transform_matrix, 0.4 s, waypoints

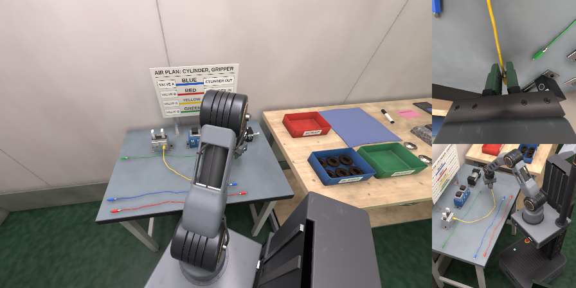R 116 -453 73, -3 -7 -100, 95 -32 0, 13. Base. Head -65 46. Camera -26 93 722, 29 -63 -72, -91 -42 0
matrix: 0.316 0.948 -0.026 0.116 0.946 -0.317 -0.066 -0.453 -0.071 -0.004 -0.997 0.073; gripper: 0.013
base: 0.000 0.000 0.000
head: -1.139 0.799

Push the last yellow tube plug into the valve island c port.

matrix: -0.159 0.987 0.007 0.188 0.985 0.159 -0.070 -0.447 -0.070 -0.004 -0.998 0.077; gripper: 0.000
